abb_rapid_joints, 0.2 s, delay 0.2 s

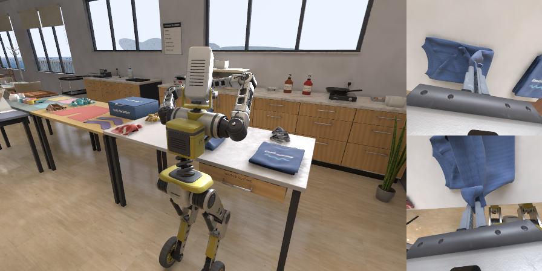R joints 133 -5 -98 92 -46 65 86, 282 158 1058, -1 24 -97, 6 -97 -24, 7. L joints 106 37 -83 79 -76 103 50, 498 182 1060, 1 -11 -99, 6 -99 11, 5. Torso joints 350. Base. Camera -832 -584 1448, 79 49 -37, 53 -85 1
T_ROB_R: MoveAbsJ [132.9,-5.0,-98.2,92.3,-46.3,65.2,86.2], vmax, fine, tool0;
T_ROB_R: g_MoveTo 7.0;
T_ROB_L: MoveAbsJ [105.8,36.7,-83.1,79.4,-75.9,103.4,49.6], vmax, fine, tool0;
T_ROB_L: g_MoveTo 4.7;
Set_torso [350.1];
Set_base [0.0,0.0,0.0];

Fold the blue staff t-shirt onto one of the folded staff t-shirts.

T_ROB_R: MoveAbsJ [133.3,-3.3,-99.0,93.9,-46.4,64.7,87.6], vmax, fine, tool0;
T_ROB_R: g_MoveTo 7.8;
T_ROB_L: MoveAbsJ [105.7,33.5,-83.2,77.1,-76.4,103.2,47.9], vmax, fine, tool0;
T_ROB_L: g_MoveTo 1.9;
Set_base [0.0,0.0,2.3];
